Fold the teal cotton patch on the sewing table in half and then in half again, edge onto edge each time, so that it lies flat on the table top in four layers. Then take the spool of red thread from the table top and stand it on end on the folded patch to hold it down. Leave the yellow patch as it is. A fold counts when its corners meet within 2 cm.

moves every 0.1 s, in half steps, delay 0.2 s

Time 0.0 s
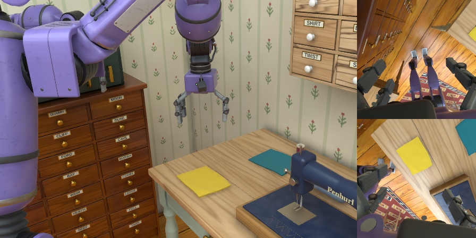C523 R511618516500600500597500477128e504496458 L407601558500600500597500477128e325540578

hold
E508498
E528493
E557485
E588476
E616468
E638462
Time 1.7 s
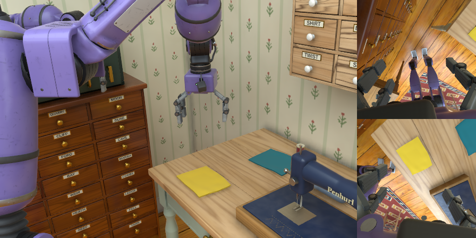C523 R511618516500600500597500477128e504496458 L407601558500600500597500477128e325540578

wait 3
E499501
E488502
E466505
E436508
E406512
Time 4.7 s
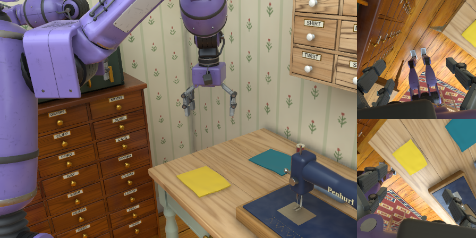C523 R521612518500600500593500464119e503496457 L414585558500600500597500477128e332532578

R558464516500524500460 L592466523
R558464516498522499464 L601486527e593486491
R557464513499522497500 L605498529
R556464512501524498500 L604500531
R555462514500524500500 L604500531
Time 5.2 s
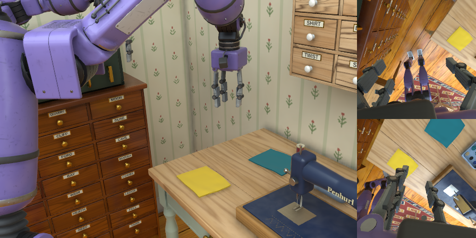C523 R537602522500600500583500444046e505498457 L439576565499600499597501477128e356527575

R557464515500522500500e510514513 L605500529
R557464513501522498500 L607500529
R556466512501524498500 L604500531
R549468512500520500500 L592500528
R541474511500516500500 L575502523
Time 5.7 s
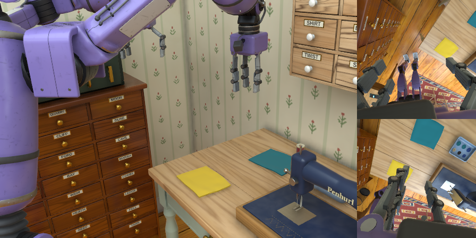C523 R552591526500600500568500427046e508502459 L467576572499600499597501477128e385527564

R524486506 L542502513
hold
L498500504
hold
hold
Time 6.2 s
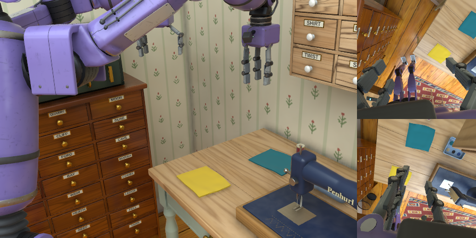C523 R558588527500600500563500422046e510506460 L478576575500600500597500477128e397527556

R502502501500502500500
hold
L501500503
hold
hold
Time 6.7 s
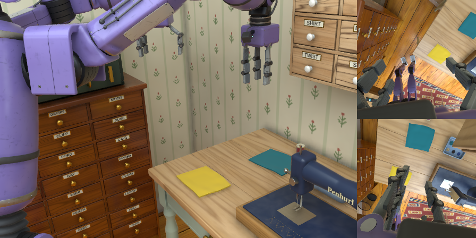C523 R558588527500600500562500422046e510506460 L478576576500600500597500477128e397527556

hold
R500502500 L500504500
R500510500e504514500 L500512500e498510506
R500522500498500499500e507526499 L499524502e497522512
R500532500e503530503 L500532500497500501500e498532516
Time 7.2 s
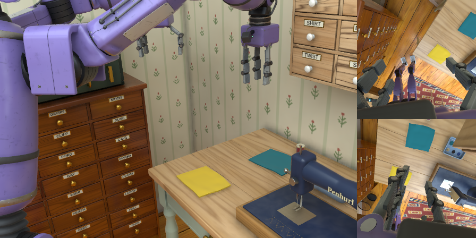C523 R558589527500600500562500422046e511507460 L478577575500600500597500477128e397528556

R501536503e497530507 L502534501e499538519
R500542500499500502500e495534511 L499544502e498548521
R500544500e496536509 L500546500e495550522
R500550500e498538506 L501550498e496552520
R501550498e498538506 L500548500e497550518
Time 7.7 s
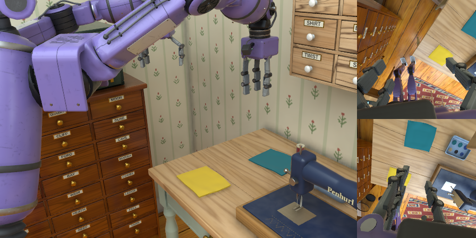C523 R558600527500600499562500422046e511516462 L478589576500600499597500477128e396540562

R500542500e496534505 L500540500e498544514
R498538499e496534505 L498538499e499542513
R500538500e496534505 L498538499e497542512
R500540500e497534503 L500540500e498542510
R500538500e497534503 L502538501e501540509
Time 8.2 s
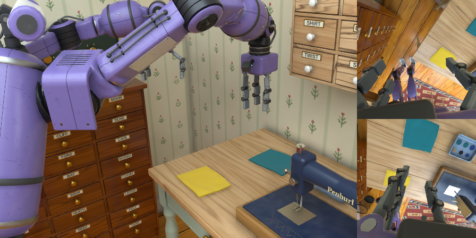C523 R558612527499600499562500422046e510526463 L478601576500600499597500477128e395553566

R500540500e498536504 L500540500e499542508
R500538500e499536502 L500538500e498542510
R500536500e497534501 L500538500e499540508
R500540500e497534501 L500540500e499540508
R500540500e499534502 L500540500e499540508
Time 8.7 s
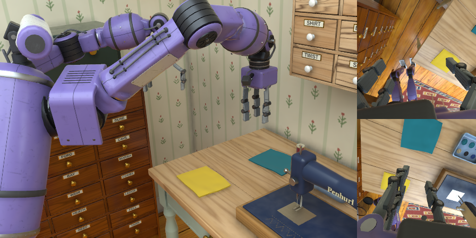C523 R558623527500600499562500422046e509536464 L478612576500600499597500477128e395564568

R502536501e499532502 L500536500e499538508
R500536500e499532502 L500536500e499538508
R499536502e499532502 L500536500e499538508
R500536500e499532502 L500534500e499536508
R500536500e497532501 L502534501e499536508
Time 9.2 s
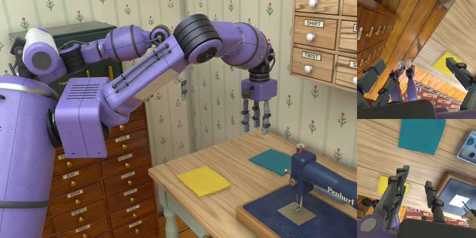C523 R558634527500600499562500422046e509545465 L478622576500600499597500477128e395575571

R500538500e497534501 L500538500e501538509
R500538500e497534501 L500540500e498540510
R500540500e497534501 L500540500e500542511
R500538500e497534501 L500538500e500540511
R500538500500500500500e497534501 L500536500e500540511
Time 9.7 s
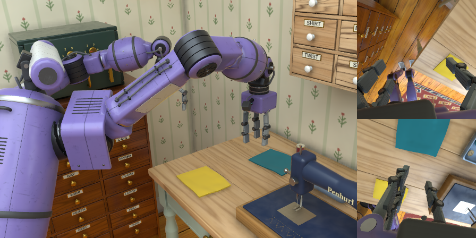C523 R558644527500600499562500422046e509554465 L478633576500600499597500477128e395586573

R499538502e497534501 L500536500e500540511
R500538500e497536501 L500538500e500542511
R500536500e496536500 L500538500e500542511
R500530500e494536500 L500532500502500501500e500538511
R500522500e494530498 L500522500e501530509
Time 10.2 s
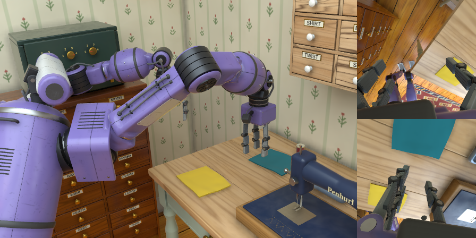C523 R558655527500600499562500422046e508564466 L478643576500600499597500477128e395597576

R500514500e497520497 L500512500e500520506
R501506498e500510494 L501502498
R501502498500500500500
hold
hold
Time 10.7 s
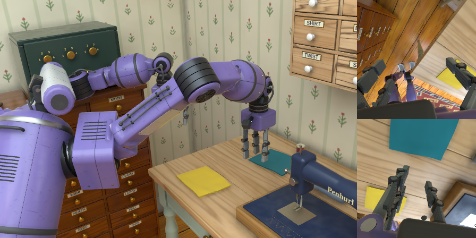C523 R558658527500600500562500422046e507569465 L478645575500600500597500477128e396601577

L499504502501500498500
R502502501
R518510503502500501500
R539522505
R557532509504500502500
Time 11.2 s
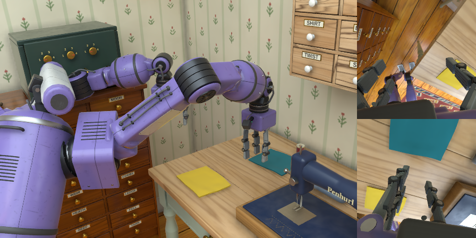C523 R559658528500600500562500422046e509570466 L478646575500600500597500477128e395601578

R569534511504500502500
R575528512504500502500
R575522512504500502500
R559514509
R539510505503500499500
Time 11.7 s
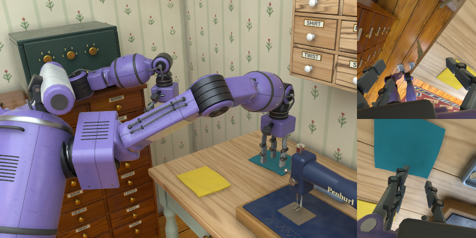C523 R578666530497600504562505422046e519586473 L478646576500600500597500477128e395601578

R529504503
R525502502
R516504502500500500500
hold
hold
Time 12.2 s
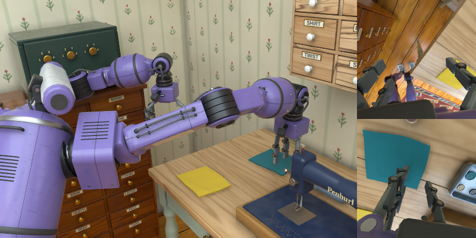C523 R586667531496600505562506422046e522594477 L478646576500600500597500477128e395601578

hold
R506504502
R508508506
R510510508500498500500
R510510506
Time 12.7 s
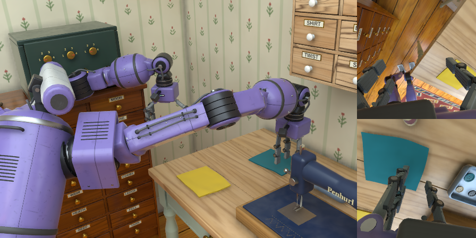C523 R587668532497600505562506422046e523596478 L478646575500600500597500477128e395602578

R510512506
R508510506
R507510505 L500500500
R504508502
R504508502
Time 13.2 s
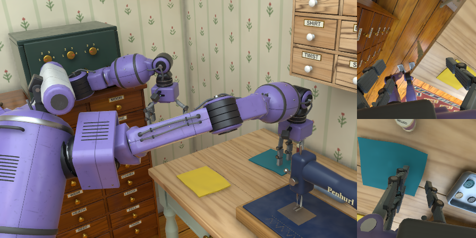C523 R589671533497600505563506422046e524600480 L478646576500600500597500477128e395602578

R504506502
R504508502
R502508501
R500512500
R500514500
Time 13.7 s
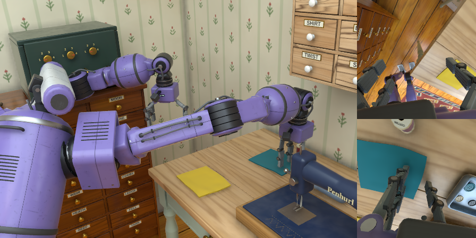C523 R590673534497600505563506422046e525602481 L478646575500600500597500477128e395601578

R500510500
hold
hold
R496504505502500501480
R494502508
R492502510503500503500
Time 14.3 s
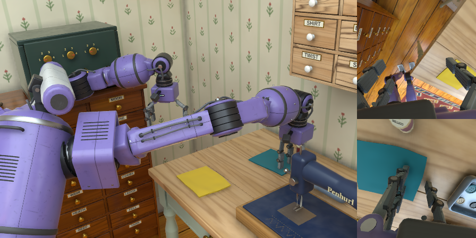C523 R590674534497600505563506422046e525602481 L478646575500600500597500477128e395601578

R491504511
hold
hold
hold
R499504502502500501500
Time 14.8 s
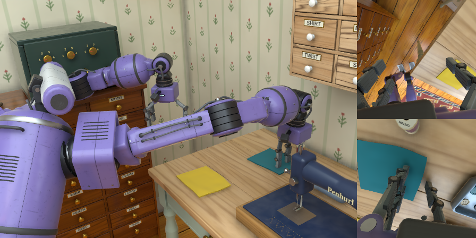C523 R588674536495600507563508422046e525602481 L478646575500600500597500477128e395601578

R499504502502500501483
R503502499
R503502499500500500497
hold
hold
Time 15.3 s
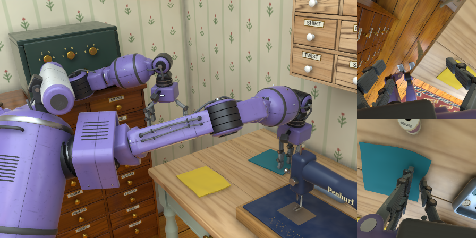C523 R588674536494600508563509423022e525603481 L478646575500600500597500477128e395602578

R500502500498500499492
R500502500496500498500
R498502504495498496500
R498502504495498496500
R497502503495500496500
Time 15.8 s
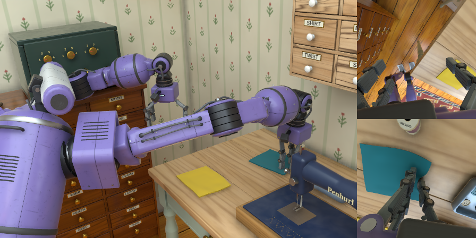C523 R588674536495600506563508423014e525603481 L478646575500600500597500477128e395601578

R496502505493500495500
R496502505493500495500
R498502506495500496500
R498502504495500496500
R498502504495500496500
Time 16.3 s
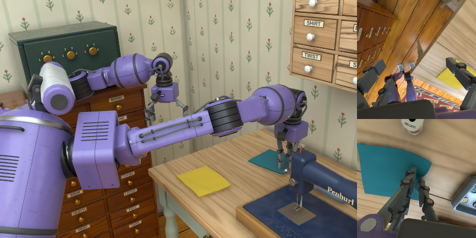C523 R587674537500600501563501423013e525602481 L478646575500600500597500477128e395601578

R497502503495500496500
R496502505495500496500
R498502504495500496500
hold
R499502502498500499500
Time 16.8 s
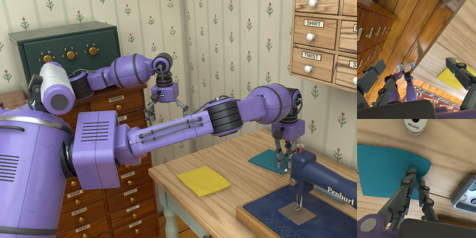C523 R587674538504600496563494423013e525602482 L478646575500600500597500477128e395601578

hold
R499504502500500500493
hold
hold
hold
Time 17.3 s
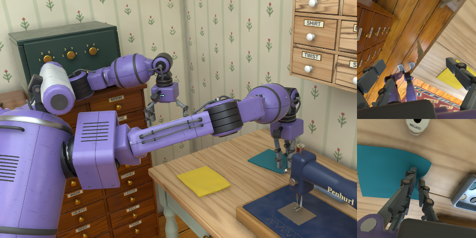C523 R587674538505600495563493423013e525602482 L478646575500600500597500477128e395601578

hold
hold
R500500500498500499500
R499494502496500498500
R498490504497500497500
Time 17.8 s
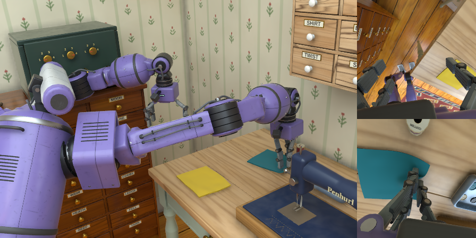C523 R587674538505600494563493423004e525603482 L478646575500600500597500477128e395601578

R496488505495500496500
R495480507495500496500
R491474511493500495500
R486470518493500495500
R481470525495500496500
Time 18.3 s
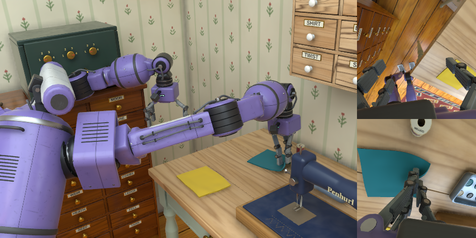C523 R585669540509599490563487423003e525603483 L478646575500600500597500477128e395601578

R478472528495500496500
R474476530495500496500
R478484526
R491492511498500499500
hold
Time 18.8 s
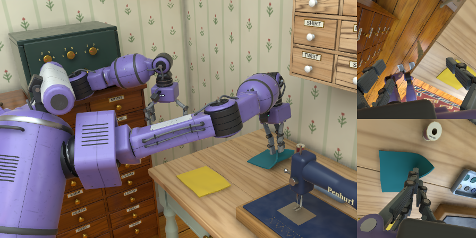C523 R579662547512598486562481424003e525605486 L478646576500600500597500477128e395601578

hold
L500500500
hold
R492500508498498499500
R479500524497496497500
R472500536497494497500
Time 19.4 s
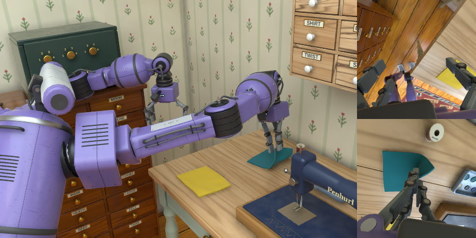C523 R579662548513598485562480424002e525605486 L478646575500600500597500477128e395601578

R474502537497496497500
R475508533496496498500
R477512529496498498500
R480516528497500497500
R483518525495500496500
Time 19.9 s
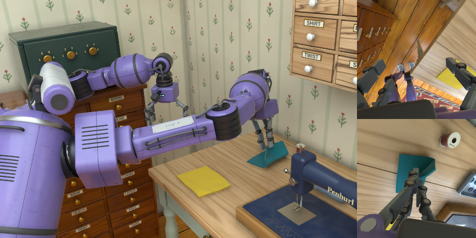C523 R572663557516597482565476427003e525611492 L478646575500600500597500477128e395601578

R487522521
R491524516497500497500
R494522510
R494522510497500497500
R495518507
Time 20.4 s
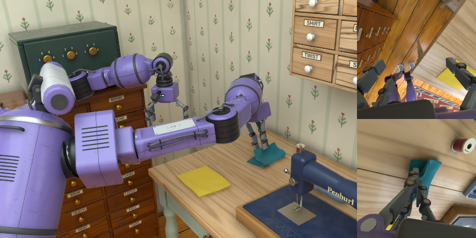C523 R568669562519596479564472428003e525615497 L478646575500600500597500477128e395601578

hold
R500500500
hold
hold
hold
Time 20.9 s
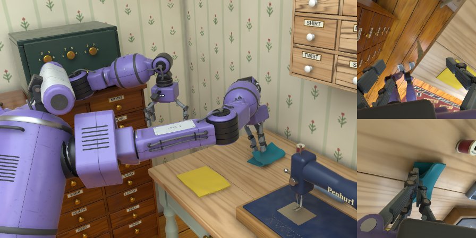C523 R568671563520596478563471428003e525617498 L478646575500600500597500477128e395601578

hold
hold
R503500497
R505500493500500500511
R504500495
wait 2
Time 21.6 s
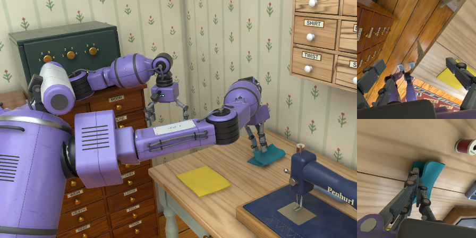C523 R568671562520596478563471428002e525616497 L478646575500600500597500477128e395601578

hold
hold
R499498502500500500526
R496494505
R492488510
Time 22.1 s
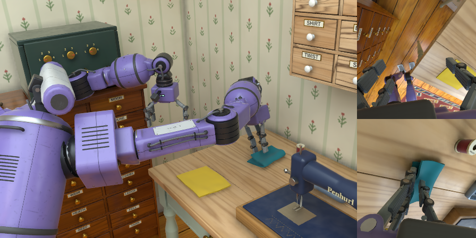C523 R568671563520596478564471428021e525616498 L478646575500600500597500477128e395601578

R489482511
R490476509500500500506
R496460505504498506500
R500446500511496511500
R499454491510486513500
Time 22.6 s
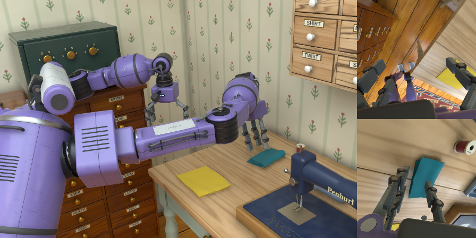C523 R566665565518596480565473429046e525616499 L478646575500600500597500477128e395601578

R495470485506474511500
R496488483502466510500
R496500483501464507500
R496504483501464507500
R497502481501464507500
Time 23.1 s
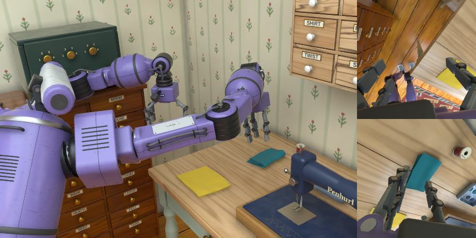C523 R565658561513599489582483446046e525609491 L478646575500600500597500477128e395602578

R495502481500462504500
R494502482500462504500
R496502483500464504500
R496502483500464504500
R494502482502464505500
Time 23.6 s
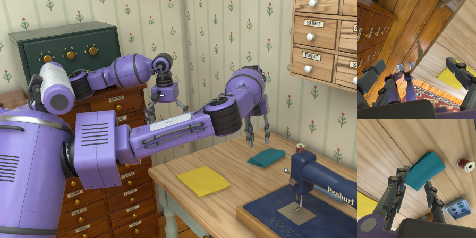C523 R564659557511599494597488478046e524601483 L478646575500600500597500477128e395601578

R494502482502464505500
R497502481501464503500
R496502483501462503500e491476479
R494502482501462503500
R496502483501464503500
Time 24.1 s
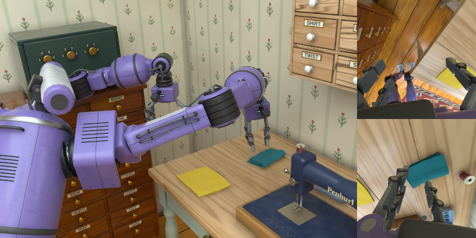C523 R563659552509600498599491514046e521592477 L478646575500600500597500477128e395602578

R497502481501464503500
R496502483502464501500
R494502482502464501500
R494502482502462501500
R494502482502462501500
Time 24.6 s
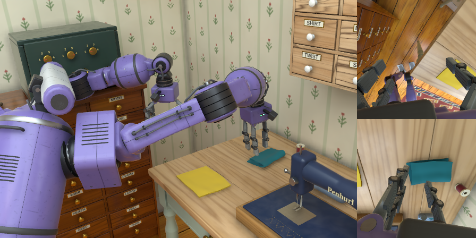C523 R562660547508600503588492547046e518585471 L478646575500600500597500477128e395602578

R496502483502466501500
R498502490502480501500
hold
hold
R504526502500500500500
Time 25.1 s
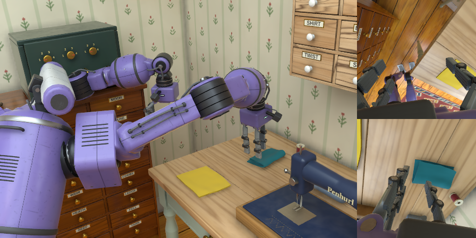C523 R561661544507600506574491566046e516582468 L478646575500600500597500477128e395602578

R506550502
R506556502
R506546502
R502534501
R502522501500500500479
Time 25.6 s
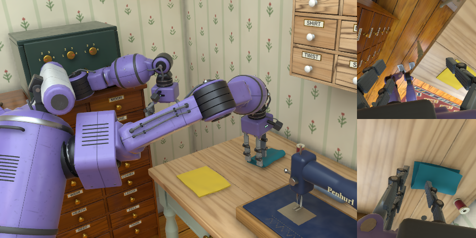C523 R562671544506600506574491566046e518586470 L478646575500600500597500477128e395602578

R505512504501500498500
R508504508503500497500
R508504508504500495500
R508504508504500495500
R505504504502500496500
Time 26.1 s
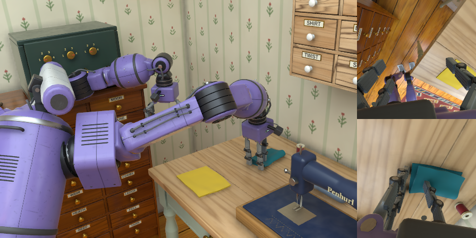C523 R563674546509599509574488566031e519586471 L478646575500600500597500477128e395601578

R502504501501500498500
hold
R502504501500500500495
hold
hold
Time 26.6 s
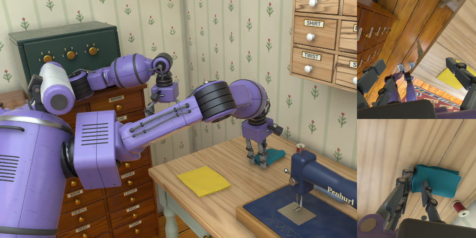C523 R564674546511599510574485566025e518586470 L478646575500600500597500477128e395602578

R500504500
R500504500498500504492
R503502503492500510500
R506502507484500517500
R508502508484500517500
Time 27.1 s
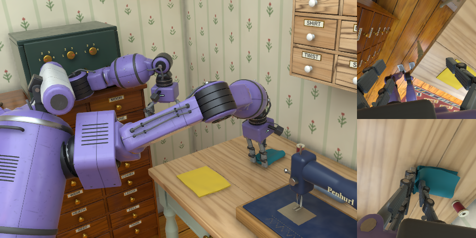C523 R564674547508599508574489566013e519588472 L478646575500600500597500477128e395602578

R505502504488500512500
R503502503489500511500
R503502503490500509500
R501504503493500506500
hold
